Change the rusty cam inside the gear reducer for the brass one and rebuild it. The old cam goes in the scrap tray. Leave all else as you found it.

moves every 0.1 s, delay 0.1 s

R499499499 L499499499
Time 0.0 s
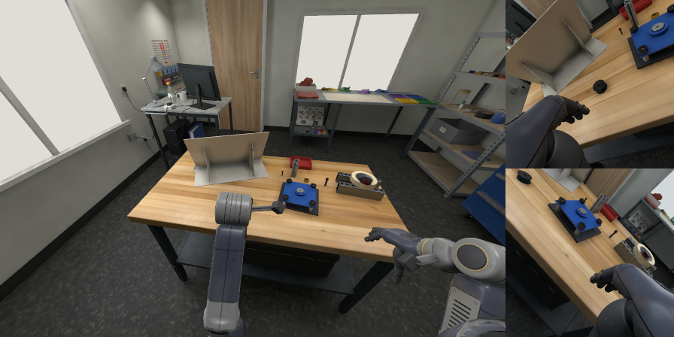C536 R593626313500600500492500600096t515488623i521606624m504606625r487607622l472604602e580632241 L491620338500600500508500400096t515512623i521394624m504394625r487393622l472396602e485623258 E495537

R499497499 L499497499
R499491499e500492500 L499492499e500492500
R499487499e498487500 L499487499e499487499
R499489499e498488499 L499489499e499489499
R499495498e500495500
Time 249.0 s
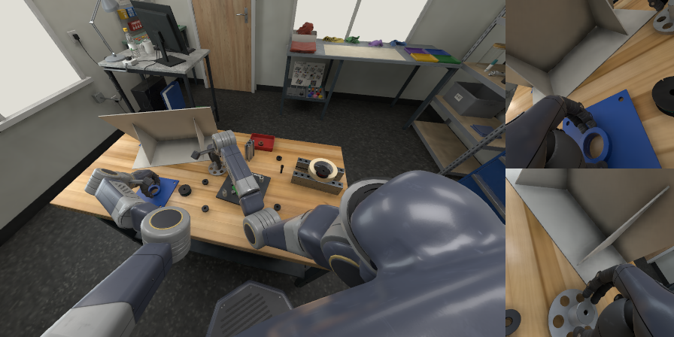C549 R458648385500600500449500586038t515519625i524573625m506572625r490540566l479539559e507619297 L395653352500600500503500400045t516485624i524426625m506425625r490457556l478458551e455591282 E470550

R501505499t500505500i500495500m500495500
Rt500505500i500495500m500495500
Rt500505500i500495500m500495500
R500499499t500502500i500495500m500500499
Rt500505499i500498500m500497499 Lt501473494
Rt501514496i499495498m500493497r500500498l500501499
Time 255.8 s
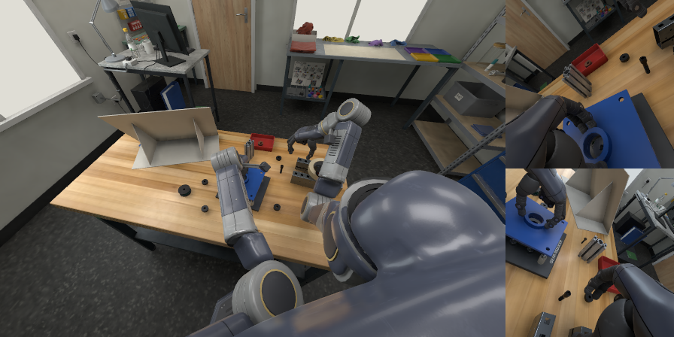C549 R546621374500600500415500553054t515512625i523581625m506582626r490540566l478539560e549619310 L490635355500600500487500401045t515485624i524426625m506425625r490457556l478458551e505587255 E470550

hold
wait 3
R499499498 L499498499
hold
L499498498
hold
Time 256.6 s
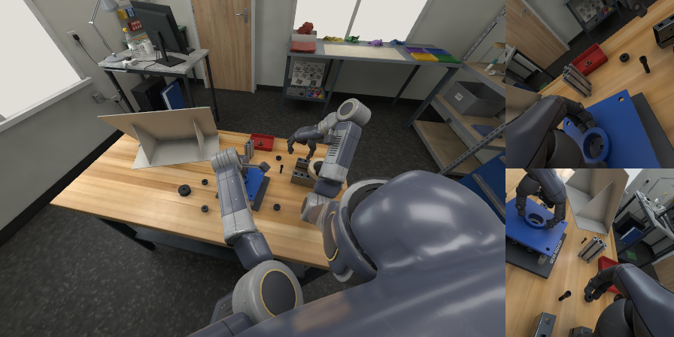C549 R546621374500600500415500553054t515512625i523581625m506582626r490540566l478539560e549619310 L489635355500600500487500401045t515485624i524426625m506425625r490457556l478458551e505586255 E470550

hold
L500499499
L501501499
L501503499501499500500
L500505499
L499505498
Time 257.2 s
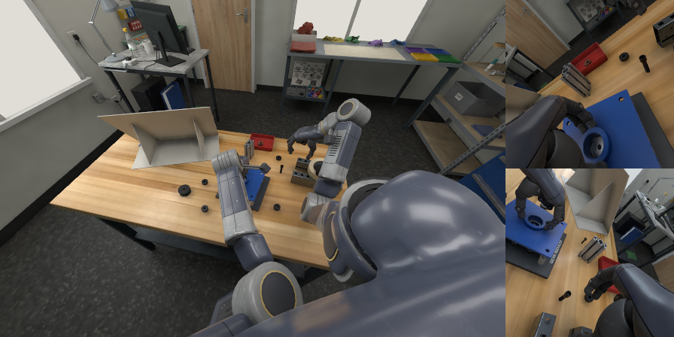C549 R546621374500600500415500553054t515512625i523581625m506582626r490540566l478539560e549619310 L490637355500600500488500401045t515485624i524426625m506425625r490457556l478458551e504587255 E470550

L499505498
L500505499
L500504499
L500503499
L500502498
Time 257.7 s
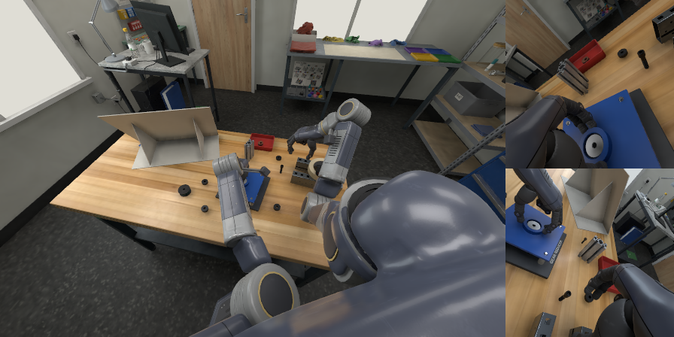C549 R546621374500600500415500553054t515512625i523581625m506582626r490540566l478539560e549619310 L490640355500600500488500401045t515485624i524426625m506425625r490457556l478458551e504589255 E470550

hold
hold
L500498499
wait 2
L499499498
L499500498
L500500499
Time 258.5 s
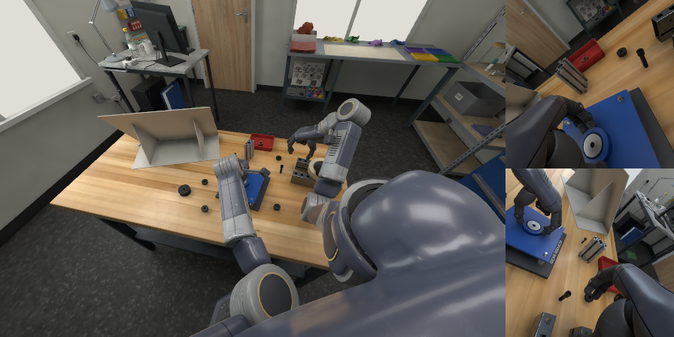C549 R546621374500600500415500553054t515512625i523581625m506582626r490540566l478539560e549619310 L490642355500600500488500401045t515485624i524426625m506425625r490457556l478458551e503590254 E470550

L500500499
hold
hold
hold
R499498499t500501500i500499500m501499500 L500499498t501486498i499507499m500506499
Rt501507499i500497500m500496499r500500499l501500499 L500498498t501500500i500501500m500501500
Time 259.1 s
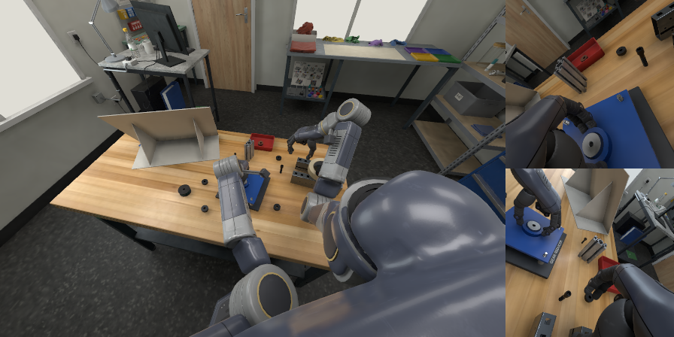C549 R546621374500600500415500553054t515512625i523581625m506582626r490540566l478539560e549619310 L490642355500600500488500401045t515485624i524426625m506425625r490457556l478458551e503590254 E470550

Rt500503500r500500501l501500500 Lt500501500i500498500m500499500
R499498497t500506499i500497499m500496499r500500499 L499497497t500502500i500497500m500497500
R496499491500502500500t500513498i500492499m500493499r500500498l500501498 L499489497t500503500i500496500m500496500
R491500483500505500500t500503500i500498500m500499500r500500499l500501500e499509486 L498480497t500507500i500492500m500492500r500501502l500501501e504489503
R486500475501506500500t500496501i500501501m500501501r500500501l500500501e500513478 L488476491500497500500t500510500i500487500m500488500r500504504l500501503
